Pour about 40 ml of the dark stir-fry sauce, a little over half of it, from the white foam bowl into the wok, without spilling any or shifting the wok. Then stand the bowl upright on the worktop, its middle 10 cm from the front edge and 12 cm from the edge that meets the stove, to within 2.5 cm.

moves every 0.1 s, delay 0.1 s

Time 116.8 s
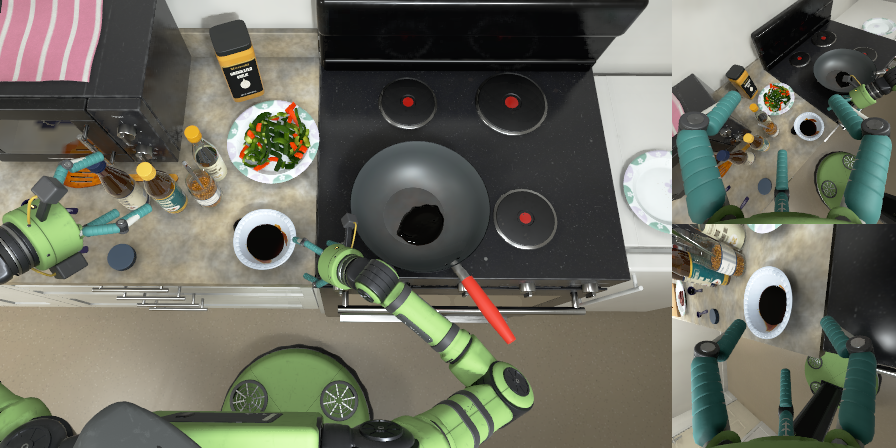C572 R484751314442571541578534553090e568711243 L421658313554550568584474452102e343679260

hold
hold
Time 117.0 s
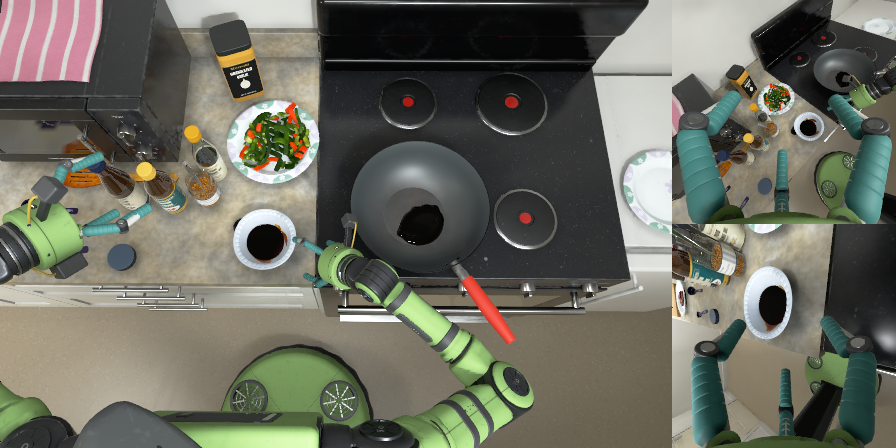C572 R484751314442571541578534553090e568711243 L421658313554550568584474452102e343679260

hold
hold
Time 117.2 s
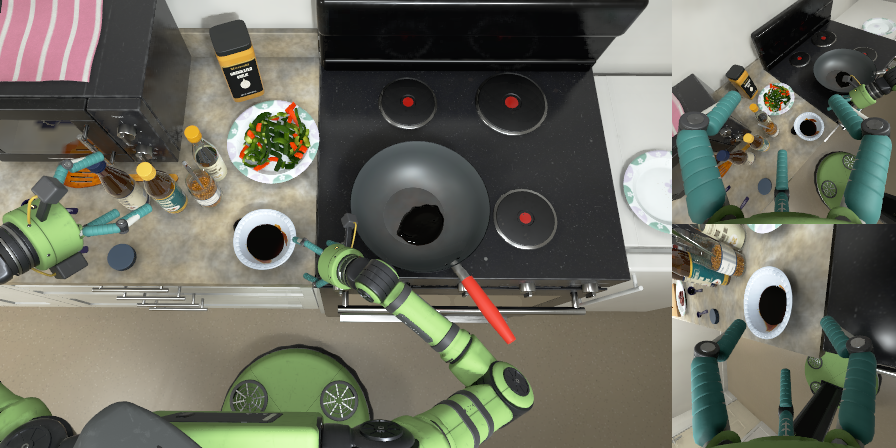C572 R484751314442571541578534553090e568711243 L421658313554550568584474452102e343679260

hold
hold
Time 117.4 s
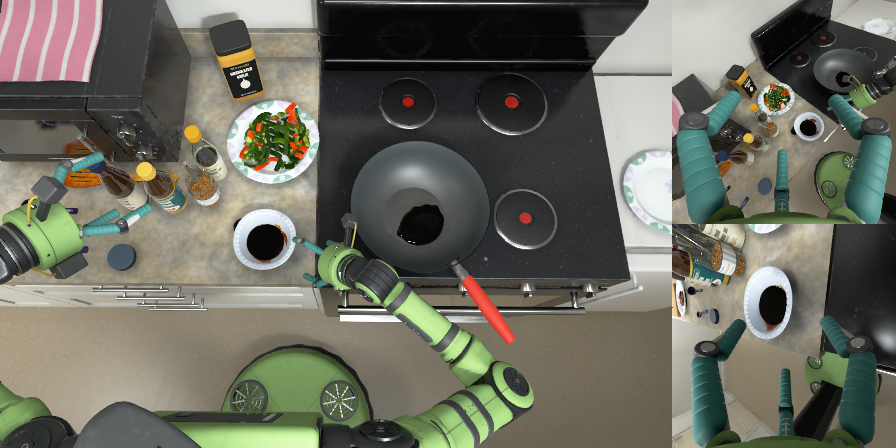C572 R484751314442571541578534553090e568711243 L421658313554550568584474452102e343679260

hold
hold
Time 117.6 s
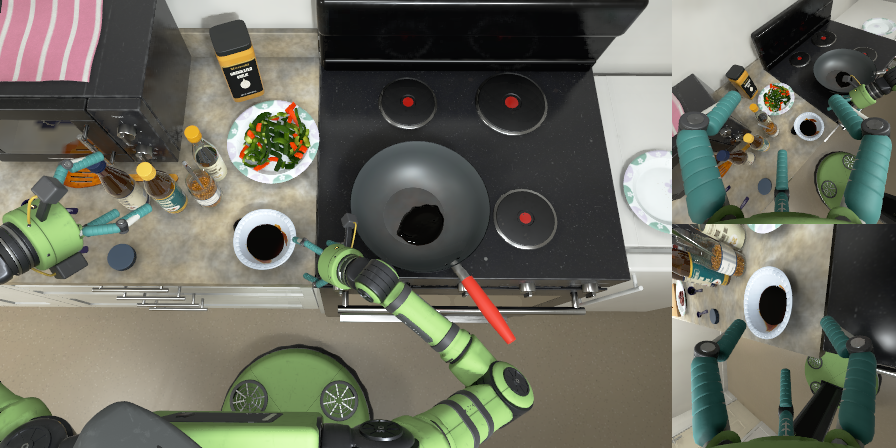C572 R484751314442571541578534553090e568711243 L421658313554550568584474452102e343679260

hold
hold
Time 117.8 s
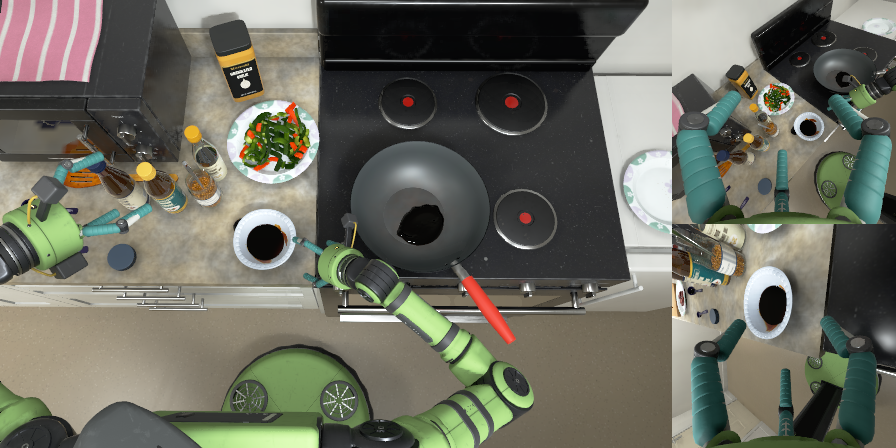C572 R484751314442571541578534553090e568711243 L421658313554550568584474452102e343679260

hold
hold
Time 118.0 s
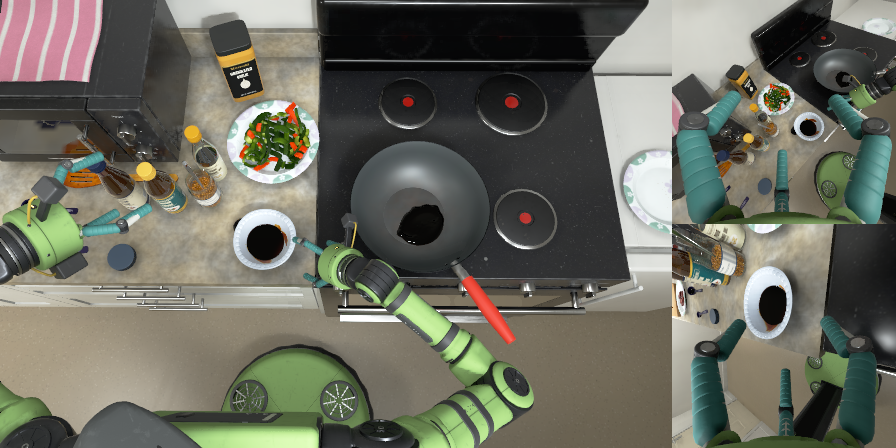C572 R484751314442571541578534553090e568711243 L421658313554550568584474452102e343679260

done
